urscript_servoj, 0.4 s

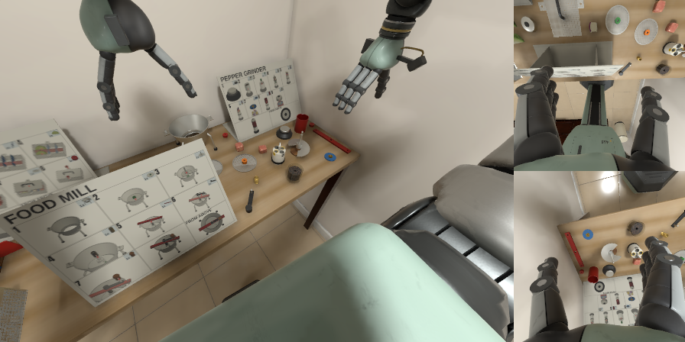R joints -4 136 4 94 -84 45 10, 414 -531 318, 0 1 -100, 0 100 1, 126, tips 0 -75 145, 23 74 147, 0 74 147, -23 74 147. L joints 148 -6 -127 68 -83 68 -123, 517 -4 395, 0 1 -100, 0 -100 -1, 126, tips 0 76 145, 23 -74 147, 0 -74 147, -23 -74 147. Torso joints 705. Base. Camera 121 -41 567, 57 -29 -77, -45 -89 0
servoj([-0.0767, 2.3687, 0.0719, 1.6384, -1.4627, 0.7903, 0.1762]) # right
rq_move(0) # right
set_thumb([0.000, -0.075, 0.145]) # right
set_index([0.023, 0.074, 0.147]) # right
set_middle([0.000, 0.074, 0.147]) # right
set_ring([-0.023, 0.074, 0.147]) # right
servoj([2.5832, -0.1114, -2.2210, 1.1791, -1.4519, 1.1936, -2.1461]) # left
rq_move(0) # left
set_thumb([0.000, 0.076, 0.145]) # left
set_index([0.023, -0.074, 0.147]) # left
set_middle([0.000, -0.074, 0.147]) # left
set_ring([-0.023, -0.074, 0.147]) # left
set_torso([0.705])
set_base([0.000, 0.000, 0.0000])

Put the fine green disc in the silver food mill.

servoj([-0.0777, 2.3720, 0.0768, 1.6423, -1.4633, 0.7910, 0.1820]) # right
servoj([2.5828, -0.1038, -2.2192, 1.1836, -1.4515, 1.1902, -2.1461]) # left
set_base([0.015, 0.030, 0.1397])
